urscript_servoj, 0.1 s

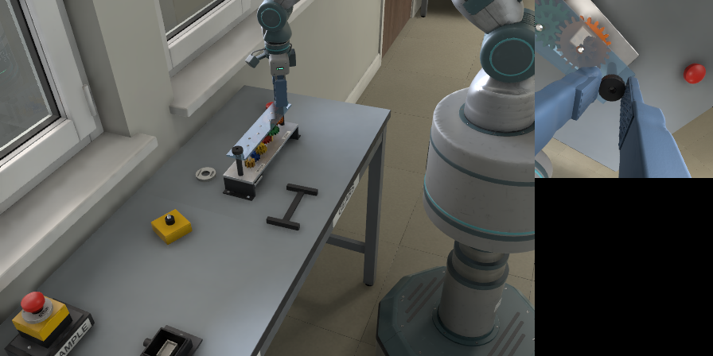R joints -20 37 104 -7 36 159, 556 174 130, 7 -5 -100, 73 -68 8, 25. Torso joints 170. Base. Camera -342 1108 858, 57 -55 -61, -73 -68 -8
servoj([-0.3526, 0.6425, 1.8232, -0.1234, 0.6333, 2.7731])
rq_move(184)
set_torso([0.170])
set_base([0.000, 0.000, 0.0000])

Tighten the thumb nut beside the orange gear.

servoj([-0.3574, 0.6439, 1.8185, -0.1440, 0.6467, 2.9050])
rq_move(255)
set_base([0.000, 0.000, -0.0001])
